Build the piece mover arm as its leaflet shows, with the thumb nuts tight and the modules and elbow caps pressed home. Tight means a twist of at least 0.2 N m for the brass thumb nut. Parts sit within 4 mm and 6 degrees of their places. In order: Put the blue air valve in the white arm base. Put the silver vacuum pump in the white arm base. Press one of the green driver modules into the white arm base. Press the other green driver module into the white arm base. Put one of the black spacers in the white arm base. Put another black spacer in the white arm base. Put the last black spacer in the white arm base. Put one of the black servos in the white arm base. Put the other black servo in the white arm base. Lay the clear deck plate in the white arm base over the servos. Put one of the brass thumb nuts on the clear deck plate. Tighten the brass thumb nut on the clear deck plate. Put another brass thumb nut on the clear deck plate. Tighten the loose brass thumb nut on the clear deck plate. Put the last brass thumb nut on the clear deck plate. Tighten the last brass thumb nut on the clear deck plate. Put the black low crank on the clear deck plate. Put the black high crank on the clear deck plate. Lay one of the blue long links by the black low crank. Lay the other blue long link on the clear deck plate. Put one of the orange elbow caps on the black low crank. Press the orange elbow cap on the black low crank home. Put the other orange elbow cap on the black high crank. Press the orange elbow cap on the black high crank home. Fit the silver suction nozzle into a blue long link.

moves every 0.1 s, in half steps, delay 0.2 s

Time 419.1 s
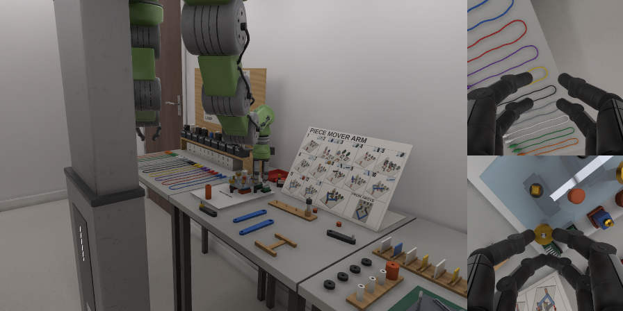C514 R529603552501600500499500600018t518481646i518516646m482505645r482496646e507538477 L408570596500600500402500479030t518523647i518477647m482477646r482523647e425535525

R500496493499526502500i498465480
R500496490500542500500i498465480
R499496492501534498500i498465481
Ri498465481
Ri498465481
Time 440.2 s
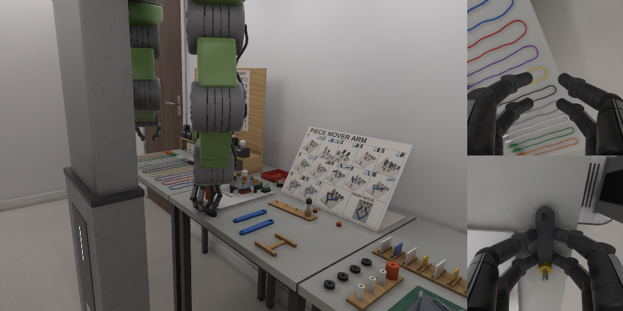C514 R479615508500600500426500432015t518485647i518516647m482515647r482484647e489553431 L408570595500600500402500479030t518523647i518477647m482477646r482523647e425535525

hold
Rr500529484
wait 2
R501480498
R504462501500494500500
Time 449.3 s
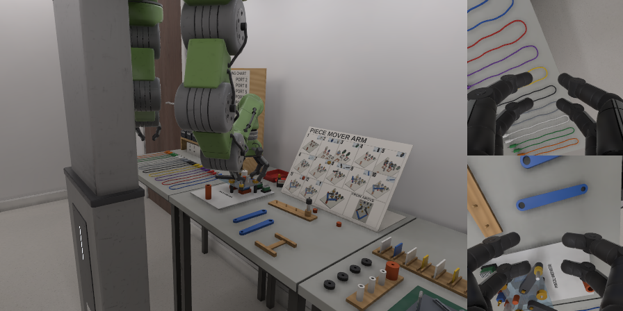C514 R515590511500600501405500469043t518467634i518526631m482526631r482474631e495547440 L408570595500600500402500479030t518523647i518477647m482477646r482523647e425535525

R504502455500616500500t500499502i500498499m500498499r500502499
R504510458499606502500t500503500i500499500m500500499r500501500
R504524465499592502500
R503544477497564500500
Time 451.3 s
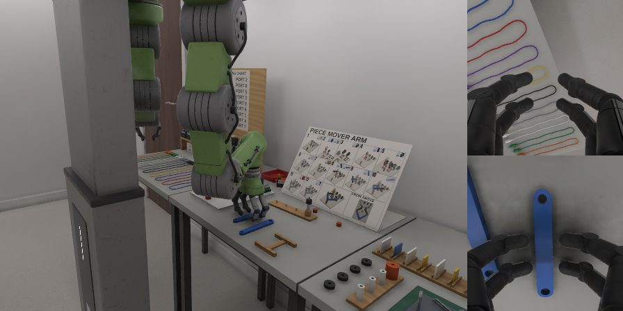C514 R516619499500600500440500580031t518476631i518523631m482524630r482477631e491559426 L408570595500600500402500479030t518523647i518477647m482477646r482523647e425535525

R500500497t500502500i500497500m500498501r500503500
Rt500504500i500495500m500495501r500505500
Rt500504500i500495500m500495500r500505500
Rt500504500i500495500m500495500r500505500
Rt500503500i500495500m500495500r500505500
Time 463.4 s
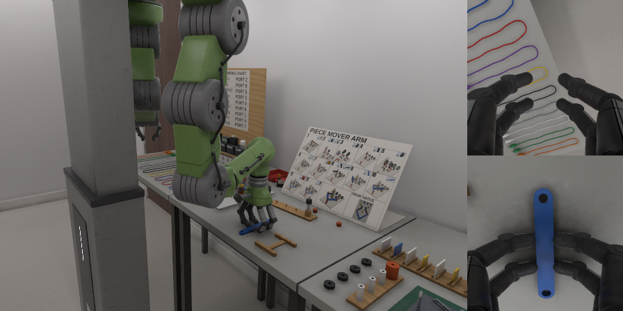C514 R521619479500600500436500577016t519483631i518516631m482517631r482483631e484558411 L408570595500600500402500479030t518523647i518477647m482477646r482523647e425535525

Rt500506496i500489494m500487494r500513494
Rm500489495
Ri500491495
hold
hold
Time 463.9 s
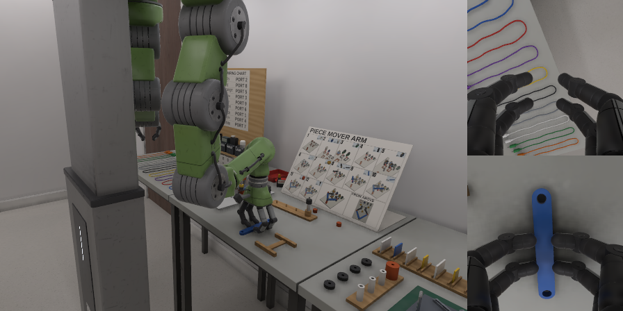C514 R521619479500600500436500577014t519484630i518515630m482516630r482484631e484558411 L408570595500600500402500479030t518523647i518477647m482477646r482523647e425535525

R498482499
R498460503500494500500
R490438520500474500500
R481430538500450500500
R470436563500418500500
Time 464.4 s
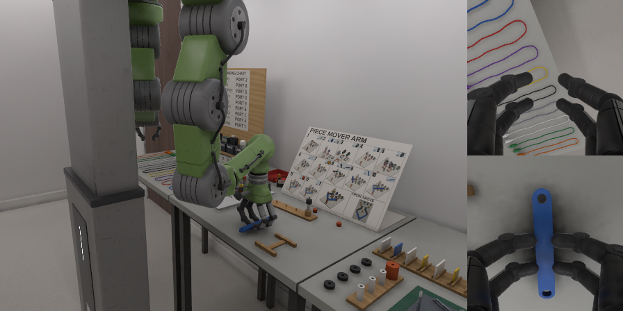C514 R521616479500600500435500576014t519484630i518515630m482516630r482484631e484557411 L408570595500600500402500479030t518523647i518477647m482477646r482523647e425535525

R461450581500396500500
R456458590500384500500
R455460592500382500500
R456458590499382502500
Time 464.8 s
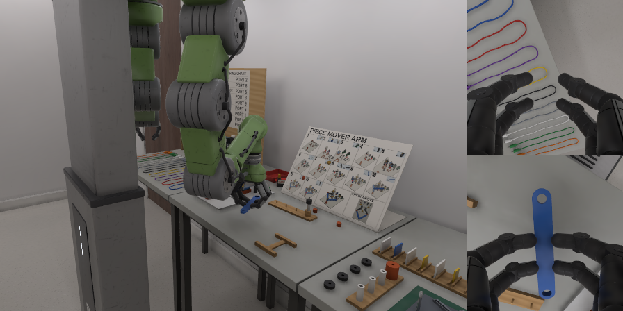C514 R515603491501600500406500533014t519484630i518515630m482516630r482484631e489556420 L408570595500600500402500479030t518523647i518477647m482477646r482523647e425535525

R456458590499382502500
R458458588502382501500
R456460587502384501500
R460464582502390501500
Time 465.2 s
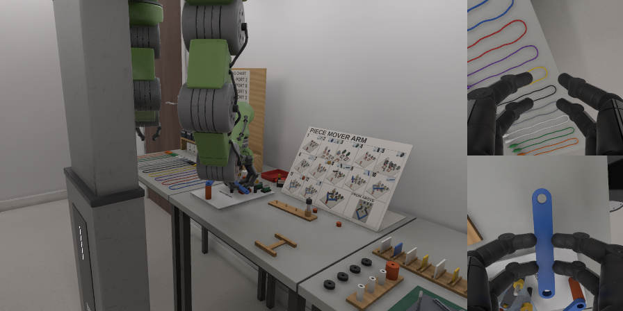C514 R506595510501600499412500452014t519484630i518515630m482516630r482484631e493551437 L408570596500600500402500479030t518523647i518477647m482477646r482523647e425535525

R464474573502402501500
R474500553502426501500
R482526534502450501500
R492542514503476500500
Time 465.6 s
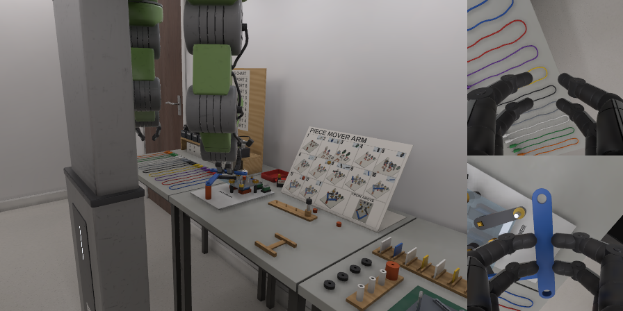C514 R497588528501600499472499404014t519484630i518515630m482516630r482484631e492543453 L408570596500600500402500479030t518523647i518477647m482477646r482523647e425535525

R498540503504492501500
R501526496
R502510497
hold
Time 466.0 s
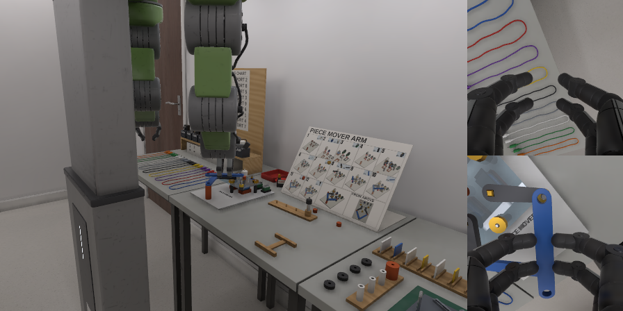C514 R495595533501600499495499400014t519484630i518515630m482516630r482484631e492544457 L408570596500600500402500479030t518523647i518477647m482477646r482523647e425535525

hold
R498500496
R499502494
R499502494
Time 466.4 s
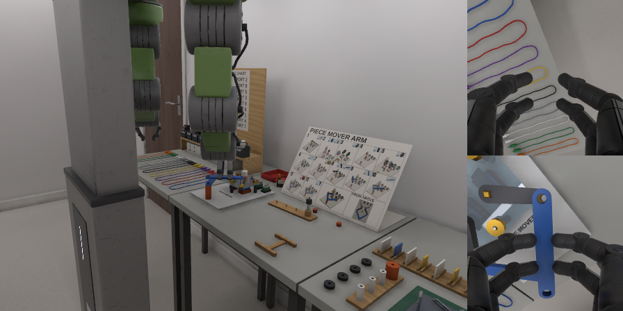C514 R495597533500600500494500400014t519484630i518515630m482516630r482484631e492545456 L408570595500600500402500479030t518523647i518477647m482477646r482523647e425535525

Re499488502
hold
hold
R500502497
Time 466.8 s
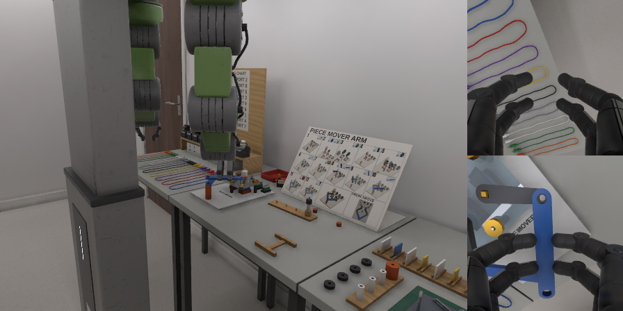C514 R495597533500600500494500400014t519484630i518515630m482516630r482484631e492545456 L408570595500600500402500479030t518523647i518477647m482477646r482523647e425535525

R498506499t499504498m500489494r500511495
R498506499
R500506497
R501510498
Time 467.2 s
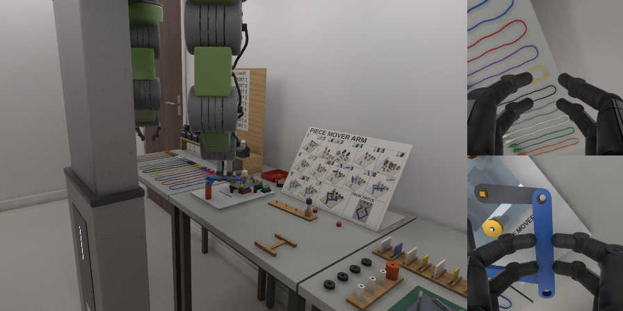C514 R495598533500600500494500400014t519484630i518514630m482516630r482484631e492545456 L408570595500600500402500479030t518523647i518477647m482477646r482523647e425535525

R500514497
R500516497
R500518497
hold
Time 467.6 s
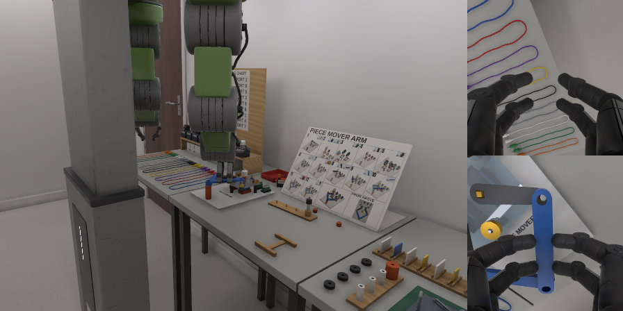C514 R495600533500600501494501400014t518484630i518514629m482515630r482484631e492545456 L408570595500600500402500479030t518523647i518477647m482477646r482523647e425535525

hold
hold
R500502497
R499490494
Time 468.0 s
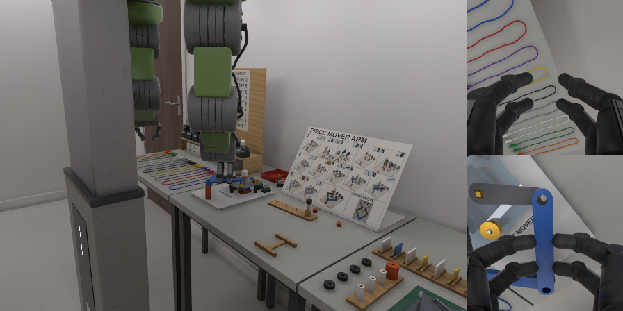C514 R495600533500600501494501400014t518484629i518515629m482516629r482484630e492545456 L408570595500600500402500479030t518523647i518477647m482477646r482523647e425535525

R501480496
R501472496
R500480497
hold
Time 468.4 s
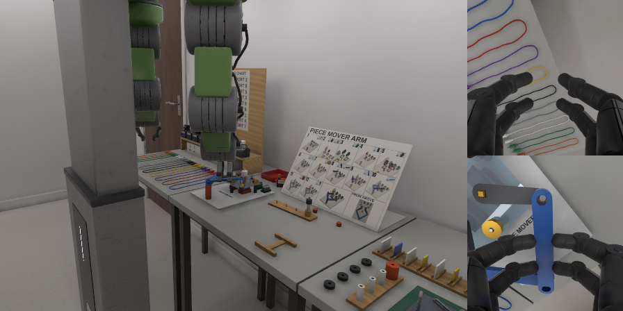C514 R495598533500600500494500400014t518484630i518514630m482516629r482484631e492545456 L408570596500600500402500479030t518523647i518477647m482477646r482523647e425535525

hold
R500498497
hold
R500498497501498506500
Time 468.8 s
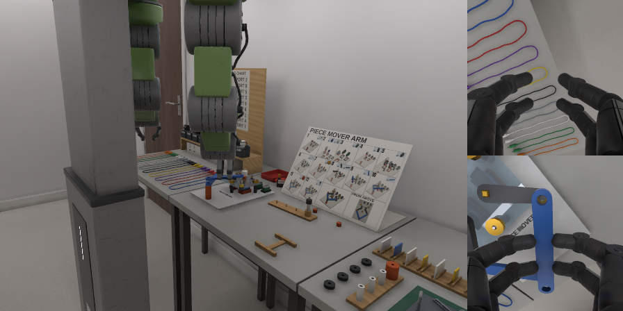C514 R495596533500600500494500400014t518484630i518514630m482516629r482484631e492544456 L408570595500600500402500479030t518523647i518477647m482477646r482523647e425535525

R501500498500498513500
R501502498501498516500
R501502498499500514500
R500502497500500510500m499490496r499512494
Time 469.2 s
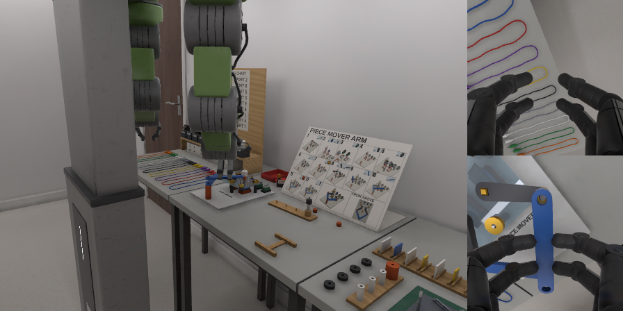C514 R495596533495600500495500400014t518484630i518514630m482516629r482484631e492544456 L408570595500600500402500479030t518523647i518477647m482477646r482523647e425535525

hold
hold
hold
hold
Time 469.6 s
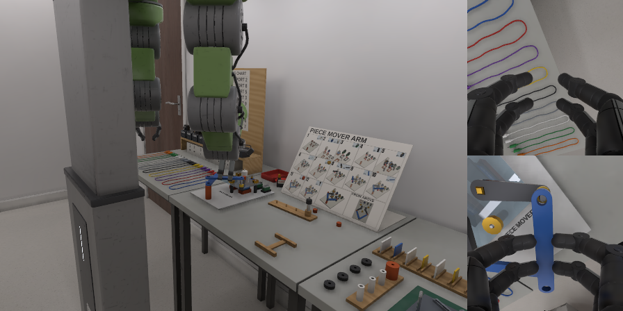C514 R495597533489599500495500400014t518484630i518514630m482516630r482484631e494545456 L408570596500600500402500479030t518523647i518477647m482477646r482523647e425535525

R500500497
R500502497
R501502498
R500502500
hold
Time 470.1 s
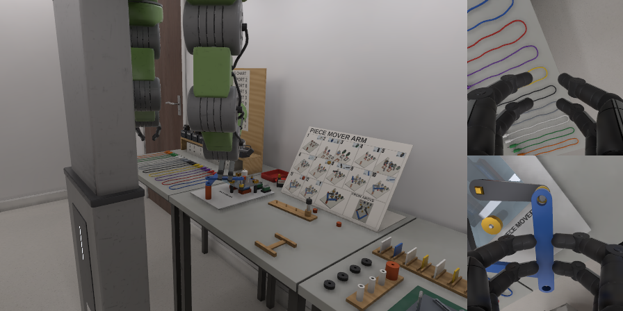C514 R495597533489599500495500400014t518484630i518514630m482516630r482484631e494545456 L408570595500600500402500479030t518523647i518477647m482477646r482523647e425535525

R500500497
R500500497
R498500496
R497500498
R498500496
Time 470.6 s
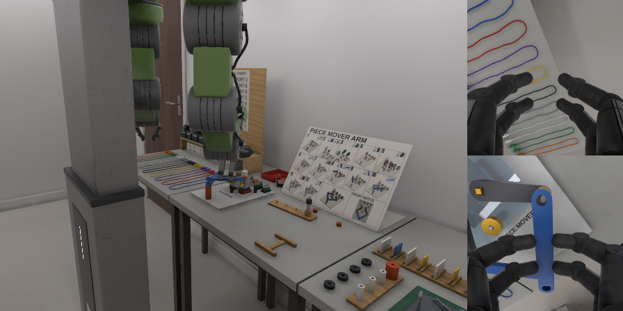C514 R495598533489599500495500400014t518484630i518514630m482516630r482484631e494545456 L408570595500600500402500479030t518523647i518477647m482477646r482523647e425535525

hold
hold
R501500496
R502500497
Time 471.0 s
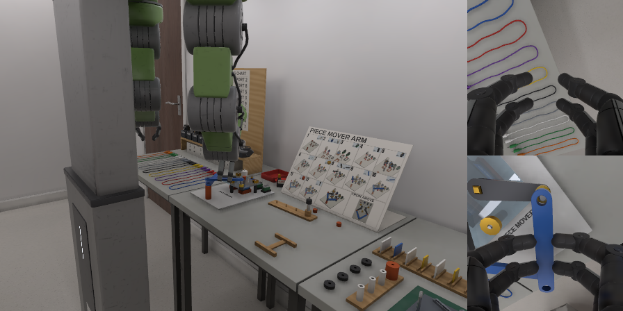C514 R494598533489599500495500400014t518484630i518514630m482516630r482484631e494545456 L408570595500600500402500479030t518523647i518477647m482477646r482523647e425535525

hold
Ri499491495m499490495r499512493
R498500499t501504498i499491495m499490495r499512493
Ri499491495m499490495r499512493
Ri499491495m499490495r499512493
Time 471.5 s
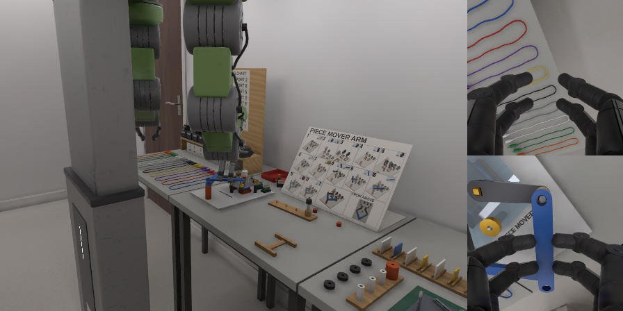C514 R495598533489599500495500400014t518484630i518514630m482516630r482484631e494545456 L408570595500600500402500479030t518523647i518477647m482477646r482523647e425535525

R498498499i499491495m499490495r499512493
R498500496t500504499i499491496m499490496r499512494
R500506497i499491496m499490496r499512494
R501512496i499491495m499490495r499512493
R501514498i499491495m499490495r499512493
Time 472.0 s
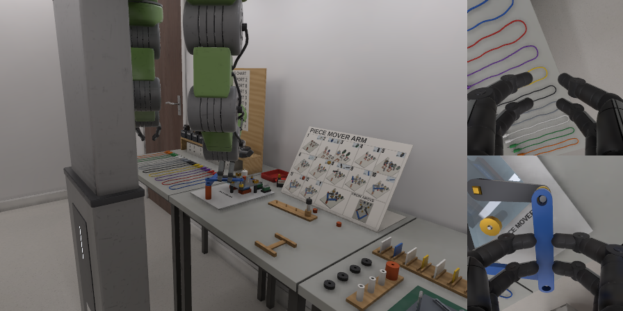C514 R494599533489599500495500400015t519484630i518515630m482516630r482484631e494545456 L408570595500600500402500479030t518523647i518477647m482477646r482523647e425535525

R500514497i499491495m499490495r499512493
R500508497i499491495m499490495r499512493
Ri499491495m499490496r499512494
Ri499491495m499490496r499512494
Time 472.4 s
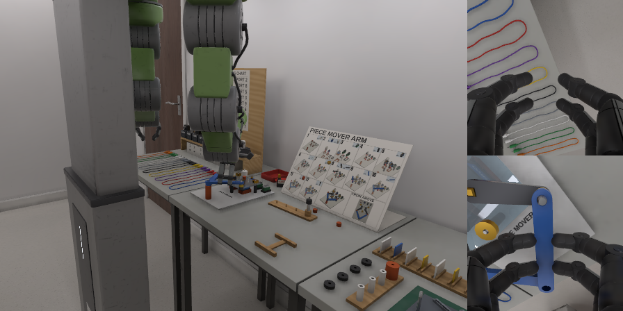C514 R495602533489599500495500400015t519484631i518515630m482516630r482484630e494546456 L408570595500600500402500479030t518523647i518477647m482477646r482523647e425535525

Ri499491495m499490496r499512495
Rt500503498i499493496m499492497r499509496
Rt500501500i500497499m500497499r500503499
Rt500499500i500501500m500501500r500499500
Rt500499500i500501500
Rt500498500i500502500m500502500r500498500
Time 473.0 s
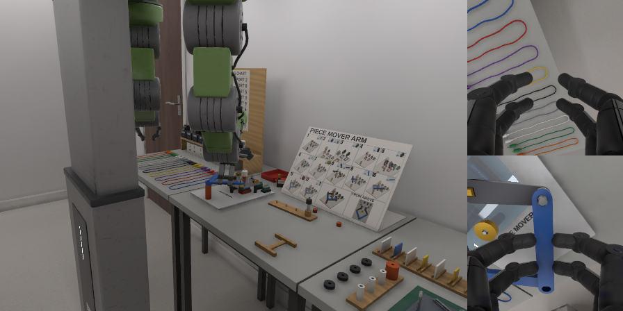C514 R495602533489599501495500400015t519484630i518515630m482516630r482484630e494546456 L408570595500600500402500479030t518523647i518477647m482477646r482523647e425535525

Rt500497500i500502500m500503500r500497500
Rt500495500i500506500m500505500r500495500
Ri500505500m500505500r500495500
Rt500498500m500503500r500497500
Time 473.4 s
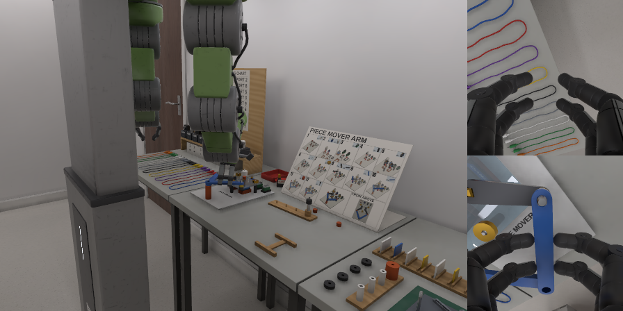C514 R495602533489599500495500400020t519481631i518517630m482518630r482481630e494546456 L408570596500600500402500479030t518523647i518477647m482477646r482523647e425535525

hold
hold
Rt499500500
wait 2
R500482497
R506464495500506500500
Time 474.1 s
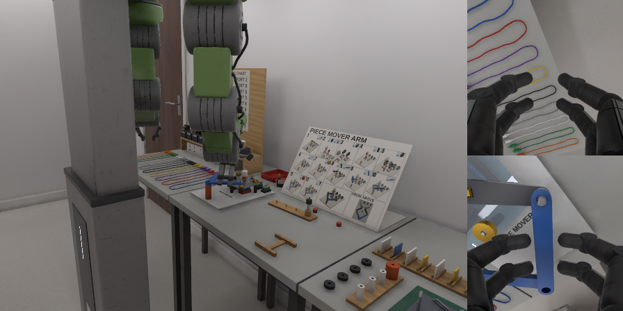C514 R495602533489599500495500400028t518478631i518522630m482522630r482478630e494546456 L408570595500600500402500479030t518523647i518477647m482477646r482523647e425535525

R530450490502526504500
R558450484501548508500
R589470475503572512500
R610494471505590514500
